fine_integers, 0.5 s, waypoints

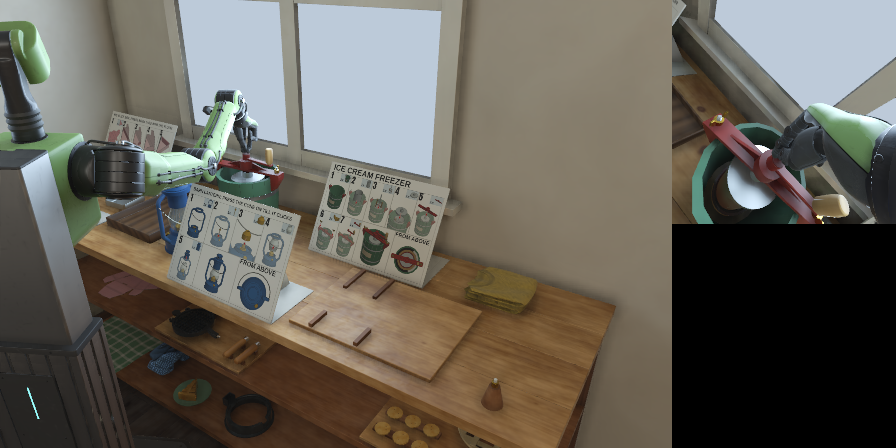R 760 -239 296, 1 0 -100, 98 -18 1, 0, tips 17 51 121, 25 47 124, 6 46 122, -10 43 56. Base. Camera -967 -758 918, 88 11 -46, 12 -99 -2
75958,-23883,29575,24044,20079,166,0,1667,5066,12118,2506,4724,12402,606,4552,12249,-985,4264,5636,0,0,0

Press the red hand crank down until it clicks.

75855,-23916,27992,24123,20166,26,0,1901,7372,10713,1931,3540,11865,478,3442,11626,-983,4223,5609,-2,0,2
